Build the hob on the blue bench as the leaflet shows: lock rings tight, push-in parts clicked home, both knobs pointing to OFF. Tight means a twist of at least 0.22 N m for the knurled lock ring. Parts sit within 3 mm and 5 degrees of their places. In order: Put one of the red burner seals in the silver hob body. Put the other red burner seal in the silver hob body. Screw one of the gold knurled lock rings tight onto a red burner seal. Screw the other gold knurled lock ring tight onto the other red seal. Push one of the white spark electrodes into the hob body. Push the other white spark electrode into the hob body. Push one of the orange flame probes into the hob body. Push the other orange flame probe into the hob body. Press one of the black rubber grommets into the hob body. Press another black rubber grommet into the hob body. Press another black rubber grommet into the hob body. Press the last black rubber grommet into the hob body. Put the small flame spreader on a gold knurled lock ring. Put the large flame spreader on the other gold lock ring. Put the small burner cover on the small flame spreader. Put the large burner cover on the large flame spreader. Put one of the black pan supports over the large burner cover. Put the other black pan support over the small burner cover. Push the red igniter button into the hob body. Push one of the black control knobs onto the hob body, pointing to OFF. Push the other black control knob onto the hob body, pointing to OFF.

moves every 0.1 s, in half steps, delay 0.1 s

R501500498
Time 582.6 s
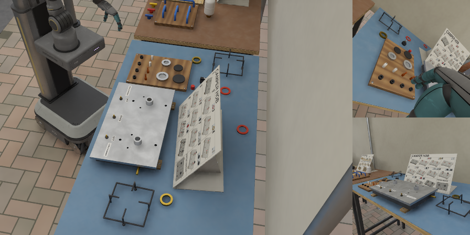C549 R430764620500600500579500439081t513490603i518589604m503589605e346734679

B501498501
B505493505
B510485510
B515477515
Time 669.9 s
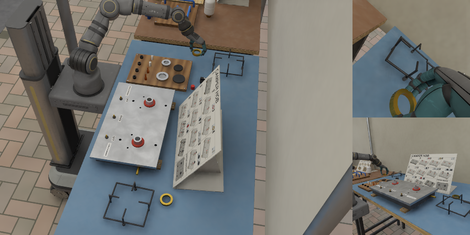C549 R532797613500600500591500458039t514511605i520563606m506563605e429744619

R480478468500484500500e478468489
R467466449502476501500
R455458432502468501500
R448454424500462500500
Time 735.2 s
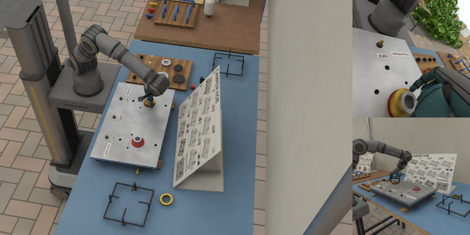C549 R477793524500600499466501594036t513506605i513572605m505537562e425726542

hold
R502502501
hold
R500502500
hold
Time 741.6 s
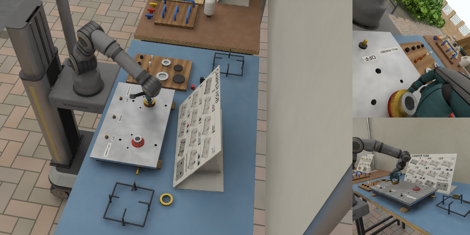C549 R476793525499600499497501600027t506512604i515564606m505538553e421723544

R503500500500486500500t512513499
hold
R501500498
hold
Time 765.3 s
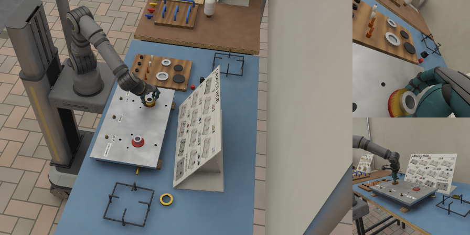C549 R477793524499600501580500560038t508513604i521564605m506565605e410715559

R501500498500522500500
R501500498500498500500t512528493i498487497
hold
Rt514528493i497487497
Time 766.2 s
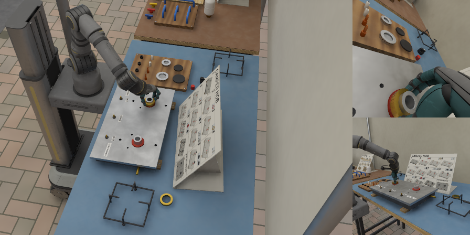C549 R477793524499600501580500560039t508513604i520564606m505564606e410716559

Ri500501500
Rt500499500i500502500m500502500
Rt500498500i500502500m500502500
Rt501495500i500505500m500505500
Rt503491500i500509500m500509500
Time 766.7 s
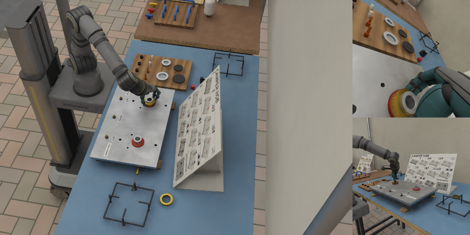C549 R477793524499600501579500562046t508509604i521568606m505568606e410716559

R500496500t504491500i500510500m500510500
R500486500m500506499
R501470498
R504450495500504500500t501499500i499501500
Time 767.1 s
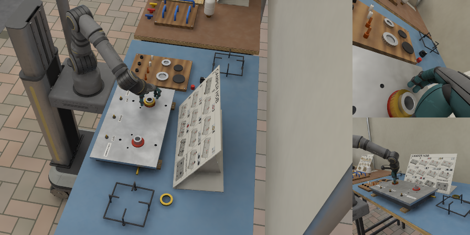C549 R476791524499600501579500562064t512501604i521577606m506577605e409715560

R506442492500512500500t501500500
R511454486500524500500
R515474481500536500500
R519486477500542500500
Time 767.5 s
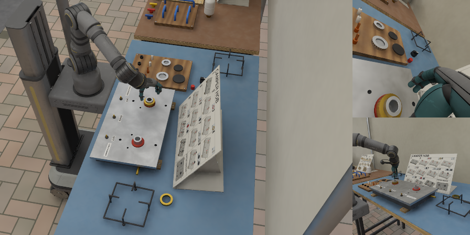C549 R478783522499600501586500551064t512501604i520578606m506577605e408715563

R519490477500544500500
R517490476500544500500
R517492476500544500500
R517490476500542500500
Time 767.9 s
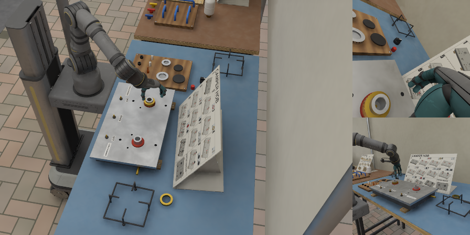C549 R481781518499600501597501525064t512501604i520578606m506577605e407714565

R517490476500542500500
R517490476498542499500
R519492477498544499500
R518490478499544502500
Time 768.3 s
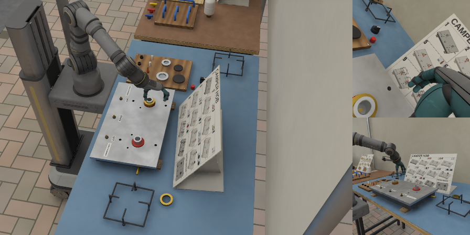C549 R484779514500600501600500498064t512501604i520578606m506577605e406714566

R519490477499544502500
R517490476500544500500
R516492477498544499500
R516492477500542500500
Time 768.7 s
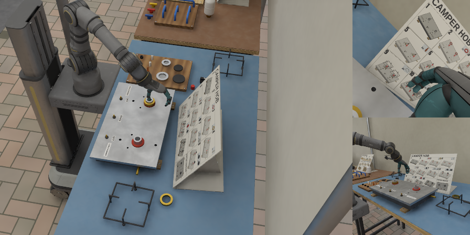C549 R487777509499600501595501470064t512501604i520578606m506577605e406714567

R516490477499542502500
R517492476500544500500
R517492476498544499500
R516492477498542499500
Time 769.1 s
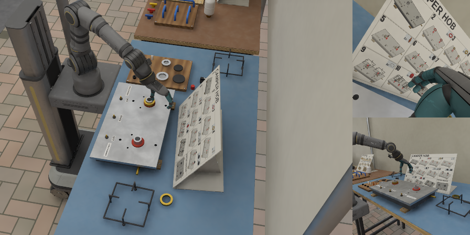C549 R490776505499600501584501446064t512501604i520578606m506577605e408714566

R515492479498538499500
R513494485500530500500
R509496489500520500500
hold
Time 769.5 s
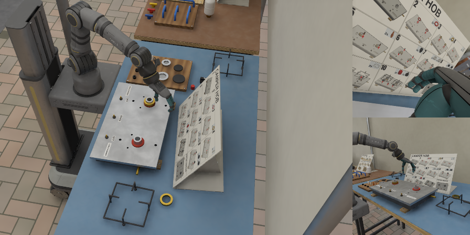C549 R492775502500600501571501430064t512501604i520578606m506577605e410715564

hold
R501500498
hold
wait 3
B499495500
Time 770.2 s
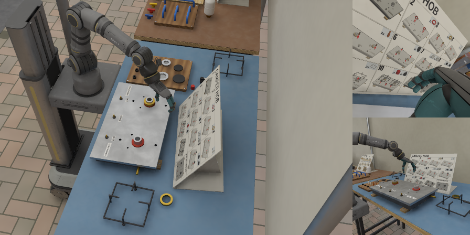C549 R493775502500600501571501429064t512501604i520578606m506577605e410715564

B496485500
B492471500
B488458500
B486448499
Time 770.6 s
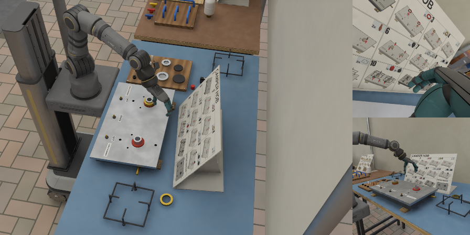C549 R488775492500600500571501429064t512501604i520578606m506577605e405715554

B484442499
B484440500
B484442500
B486448500
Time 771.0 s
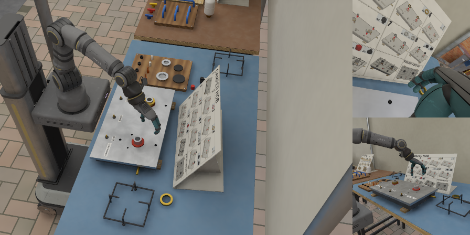C549 R477775469500600501570501429064t512501604i520578606m506577605e394715531

B488457500
B492469500
B496484499
hold
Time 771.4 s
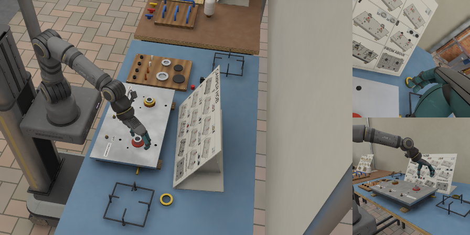C549 R470775455500600501570501429064t512501604i520578606m506577605e388715518

hold
hold
hold
R506502489500502500500
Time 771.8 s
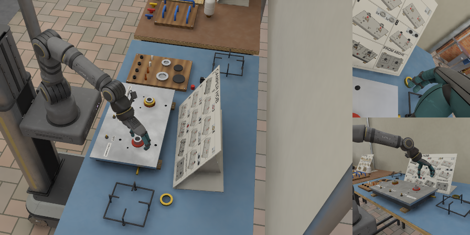C549 R471775456500600501570501429064t512501604i520578606m506577605e388715518

R514506480500506500500
R526512459500512500500
R537518442500518500500
R546522429500522500500
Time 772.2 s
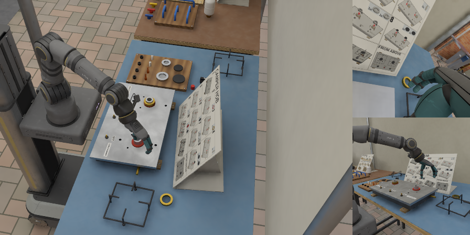C549 R475776450500600501566501424064t512501604i520578606m506577605e393717512

R551524422500526500500
R550524420498526499500
R550524420498526499500
R550530420498526499500
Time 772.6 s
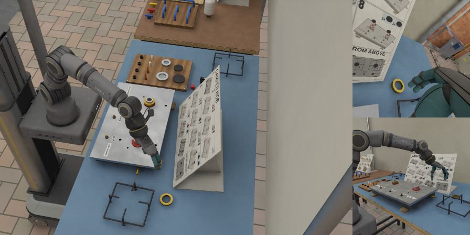C549 R484781436500600501553501415064t512501604i520578606m506577605e404724501

R549536421498524499500i500499500
R544550430498516499500
R538560438498508499500t500501501
R529568446
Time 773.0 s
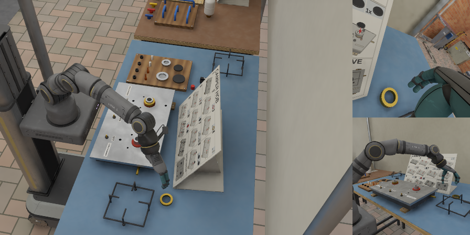C549 R492791421500600501542501409064t512501605i520577606m506577605e416737492

R524566455t500501500
R517554467
R512538479
R506520489
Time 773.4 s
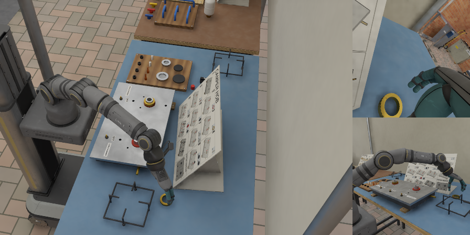C549 R495800415500600501542501409063t513502604i520577606m506577605e421746487

hold
hold
hold
R500502500i500499500m500499500
R501506498t500501500
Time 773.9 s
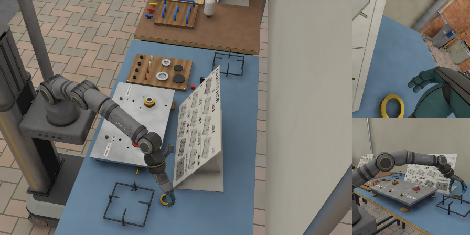C549 R496801415500600501542501409062t513502604i520577606m506577605e421747487

R500514500
R502520501
R500524503499500502500
R500526503t500501500i500501500
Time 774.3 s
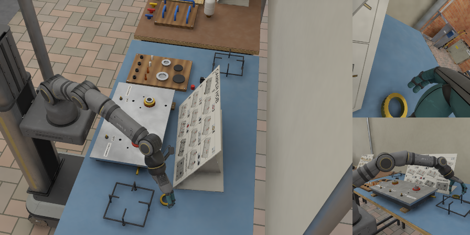C549 R496804415500600501542501409061t513503604i520576606m506576605e422748487

R502524501i500499500m500499500
R502522501
R503518500
R502512501498502499500
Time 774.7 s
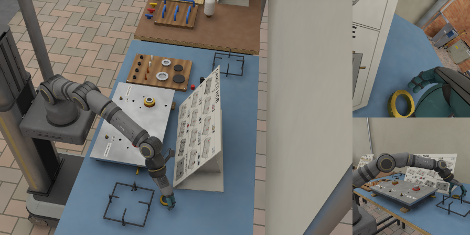C549 R496808416500600500543500409060t513503604i520576606m505576605e422749487

hold
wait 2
Rt500503500i500498500m500497500
Rt500505500i500496500m500495500
Rt500505500m500495500
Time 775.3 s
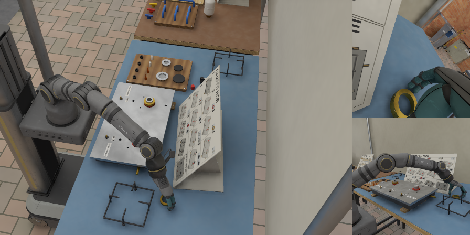C549 R496809416500600500542500409057t513504604i520574606m505574605e423748487

Rt500505500i500496500m500495500
Rt500505500i500496500m500495500
Rt500505500i500496500m500495500
Rt500504500i500496500m500495500
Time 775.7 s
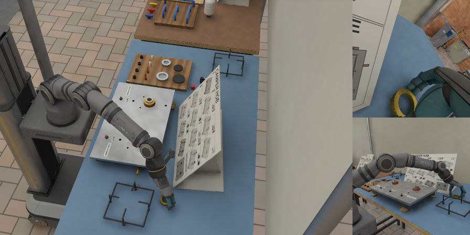C549 R496809416500600500542500409046t513510604i520569606m505568605e423748487

Rt500499500i500495500m500495500
Ri500495500m500501500
Ri500495500
Rt500502500i500499500m500499500
Rt501512499i500496499m500494499
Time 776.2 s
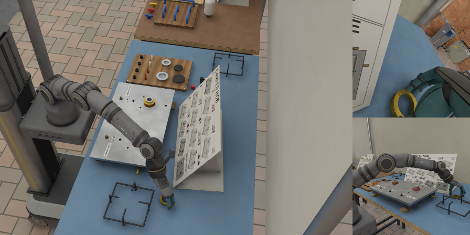C549 R496809416500600500542500409043t513509604i520564606m505566605e423748487

Rt501521497i499492498m500489498
Rt502526495i499488498m500488497
Ri499488498
Rt502526494i499487497m499487496
hold
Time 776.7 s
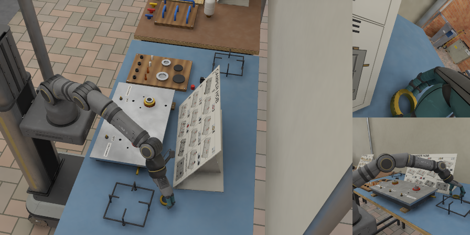C549 R496809416500600500542500409039t513512605i520563605m505564605e423748487

R500494500
R500486500
R500476500
R500470500
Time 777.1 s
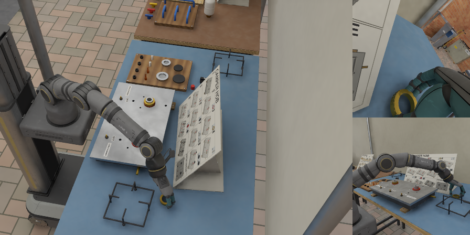C549 R496807416500600500542500409039t513512605i520563605m505564605e422748487

R500462500
R500458500
R500456500
R502458501
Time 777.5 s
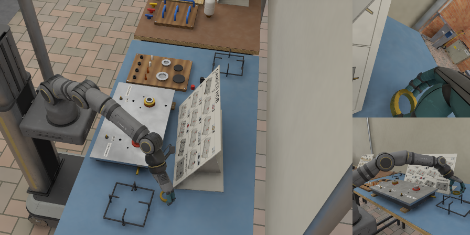C549 R496800416500600500542500409039t513512605i520563605m505564605e422747488

R502472501
hold
hold
R500498500
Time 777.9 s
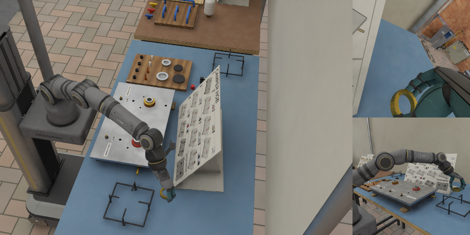C549 R496797416500600500542500409039t513512605i520563605m505564605e422747488

hold
R499498502500498500500
R495492503500494500500
R488484508500488500500t500525494i499488498
R478468518502478501500
R468456526502470501500
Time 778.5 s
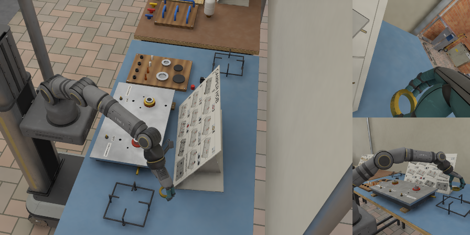C549 R494793418500600500550500414039t512512605i520563605m505564605e419742488

R463448532502462501500
R462450534500458500500
R465456533502458501500
R471464533503458500500
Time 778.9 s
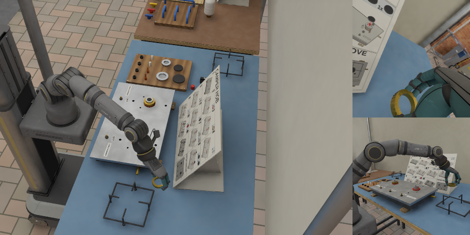C549 R488786423500600500568500427039t512512605i520563605m505564605e408732490

R477476531503458500500e449480492
R480486530500456500500
R483492530500456500500
R486494533502458501500
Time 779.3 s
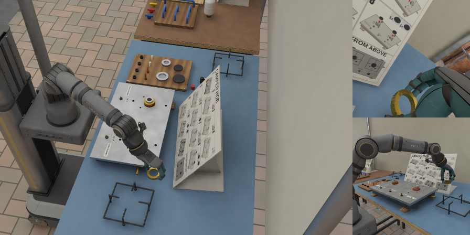C549 R484782429500600500586500448039t512512605i520563605m505564605e399729489

R486496533503458500500
R483496533503458500500t502525494m500487497
R482498532502458501500
R483496530500458500500
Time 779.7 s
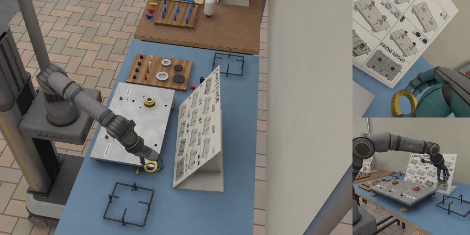C549 R481782436499600500597501476039t512512604i520563605m505564605e394728488

R486498530500458500500
R486496530501456498500
R486498530502456501500
R484498529502458501500
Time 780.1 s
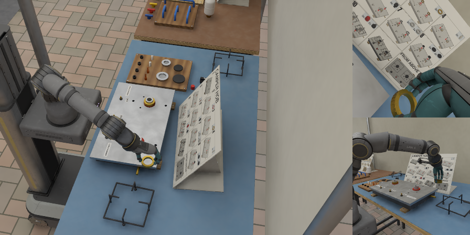C549 R478781440500600500600500500039t512512604i520563605m505565605e390729485

R485498531502458501500
R486496533500458500500
R486496533500458500500
R487496531502458501500t503525494i498487497
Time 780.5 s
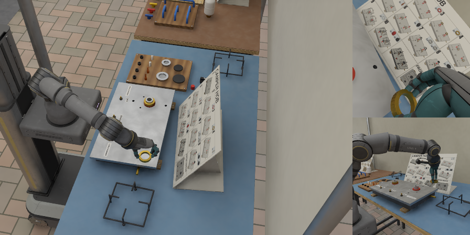C549 R476781446499600499596501526039t512512604i520563605m505565605e389730483

R486496530502458501500
R486496530502458501500
R485496531500458500500
R485496531501456498500e500516484
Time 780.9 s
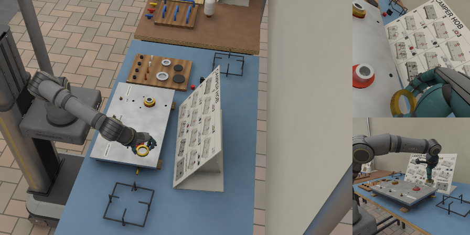C549 R473780452499600500584501554039t513512605i520563605m505564605e388732481

R485496531502456501500e500516484
R486496530502458501500
R487496531502458501500
R487498531500458500500
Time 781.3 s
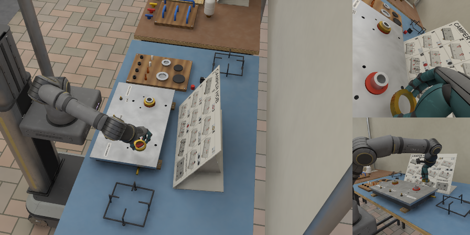C549 R470780457499600500569500573039t513512605i520563605m505564605e389734479

R489498532500458500500
R487500531500458500500
R490502528502458501500
R493504525500458500500
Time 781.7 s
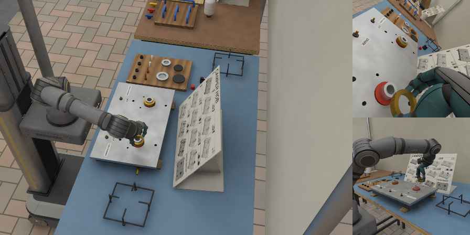C549 R468780463500600500547500588039t513512605i520563605m505564605e391736478

R495506525501458498500
R495508525501458498500
R497508523501458498500
R497508523500458500500
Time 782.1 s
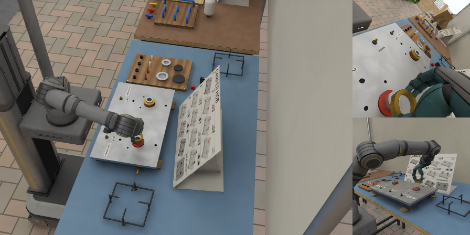C549 R467781468501600500521500598039t513512605i520563605m505564605e394738477

R498514522500462500500
R498520519500468500500
R500526510500480500500
R500528503500490500500
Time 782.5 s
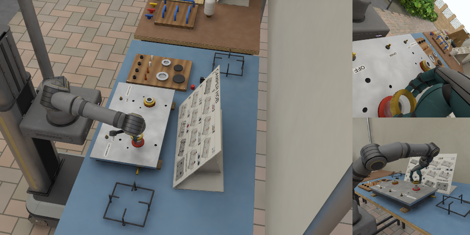C549 R467785471501600500501500600039t513512605i520563605m505564605e398740476

R500520500
hold
R500502500
Rt500525494m501487496
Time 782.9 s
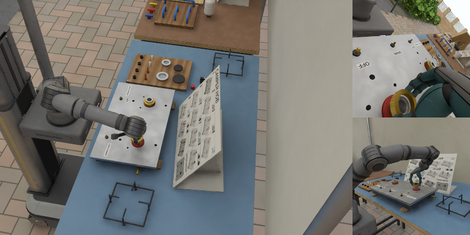C549 R467787471501600500499500600039t513512605i520563605m505564605e398741475

hold
hold
R500500500501500498500
R502500501503500497500
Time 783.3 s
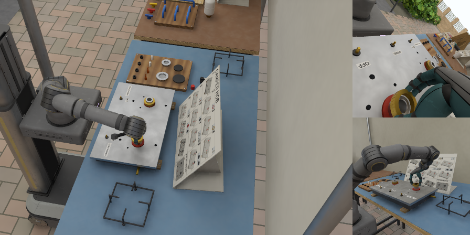C549 R467787471501600501500499600039t512512604i520563605m507564605e398741475

R502502501502500494500
R500504503
R500504503t503526494
R500502503501500498500
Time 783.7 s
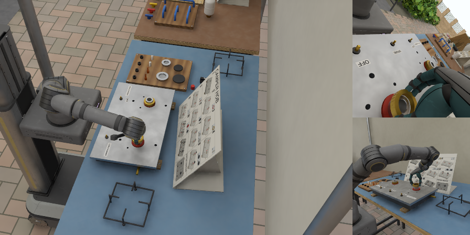C549 R467788471504600502499499600039t512512605i520563605m507564605e396741475

hold
R500500500
hold
hold
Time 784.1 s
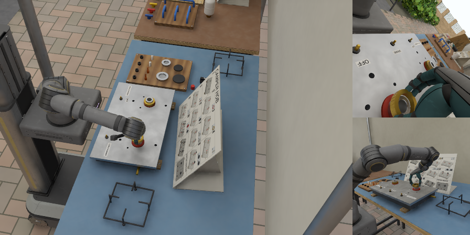C549 R467788471504600502500498600039t513512605i520563605m507564605e396741475

R500500500
R500502500
R501504498
R501508498
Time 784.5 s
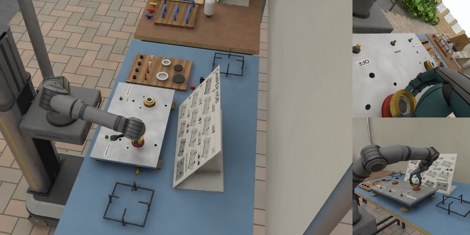C549 R467789471504600502500498600039t513512605i520563605m507564605e396741475

R500508500
R500508500
R500506500
R500506500
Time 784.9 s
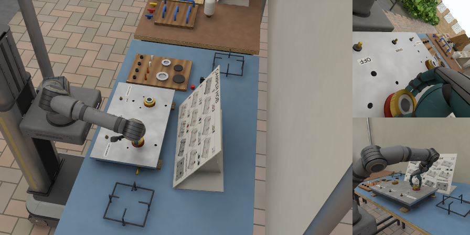C549 R467791471504600502499498600039t513512605i520563605m507564605e396742474

R502506501
R500504500
R500504500
R500502500
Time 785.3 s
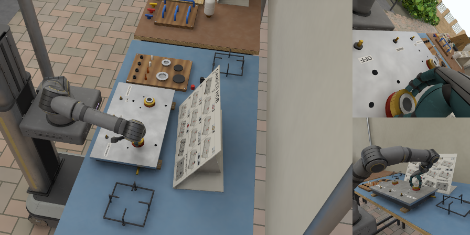C549 R467792471504600502499498600039t513512605i520563605m507564605e396742474

R500502500t503526494i498488498m499487496
R500502500
R500504500
hold
hold
R500502500
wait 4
R500502500500510500500
R500500500500524500500
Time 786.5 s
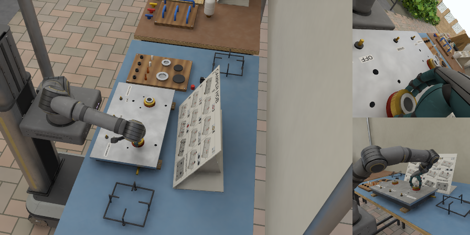C549 R467792471504600502500498600039t513512605i520563605m506564605e396742474

R500500500500538500500
R500502500500546500500
R502502501500548500500
R500500500500548500500
